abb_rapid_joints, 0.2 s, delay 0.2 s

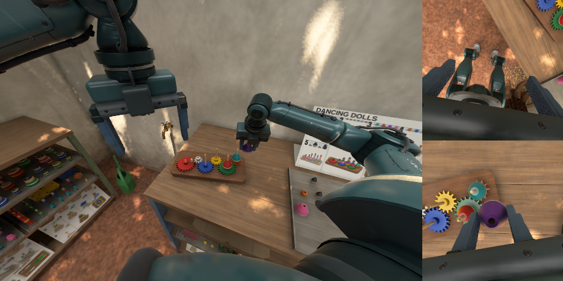R joints 60 65 -56 114 67 -96 72, 453 -341 169, 22 -13 -97, -51 -86 0, 42. L joints 110 12 -75 96 -67 106 -89, 352 -14 377, 0 0 -100, 0 -100 0, 110. Torso joints 468. Base. Camera 109 -33 548, 72 -30 -62, -39 -92 0
T_ROB_R: MoveAbsJ [59.7,65.4,-56.2,113.6,66.7,-96.1,72.3], vmax, fine, tool0;
T_ROB_R: g_MoveTo 41.7;
T_ROB_L: MoveAbsJ [110.2,11.6,-74.7,96.3,-67.3,106.0,-89.3], vmax, fine, tool0;
T_ROB_L: g_MoveTo 110.0;
Set_torso [468.3];
Set_base [0.0,0.0,0.0];

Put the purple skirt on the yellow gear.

T_ROB_R: MoveAbsJ [64.9,49.7,-58.8,101.9,62.3,-98.6,66.5], vmax, fine, tool0;
T_ROB_R: g_MoveTo 35.3;
T_ROB_L: MoveAbsJ [110.2,11.6,-74.7,96.3,-67.3,106.0,-89.4], vmax, fine, tool0;
